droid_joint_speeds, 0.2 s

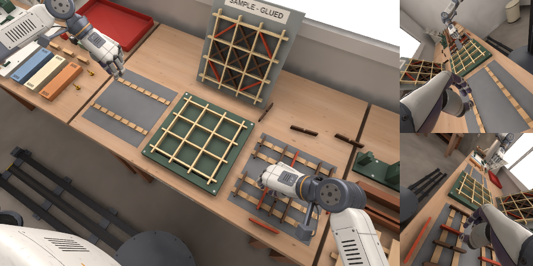R joints 68 67 -77 102 115 -60 -59, 482 -245 45, 0 8 -100, 12 99 8, 5, tips 15 32 124, 16 61 125, 6 44 74, -10 40 66, -21 39 59. L joints 90 62 -87 76 125 -83 -76, 550 349 138, 0 0 -100, -2 100 0, 17, tips 15 -31 124, 24 -62 125, 6 -62 125, -10 -40 66, -21 -39 59. Torso joints 655. Camera 262 -196 740, 36 27 -89, 52 -85 -5

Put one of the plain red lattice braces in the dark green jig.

[-0.10, -0.03, -0.02, -0.05, -0.02, 0.07, -0.09, 0.95, 0.000, 0.000, 0.000, 0.000, 0.000, 0.000, 0.000, 0.000, 0.000, 0.000, 0.000, 0.000, 0.000, 0.000, 0.000, 0.00, 0.00, 0.00, 0.00, 0.00, 0.00, 0.00, 0.83, 0.000, 0.000, 0.000, 0.000, 0.000, 0.000, 0.000, 0.000, 0.000, 0.000, 0.000, 0.000, 0.000, 0.000, 0.000, 0.000]
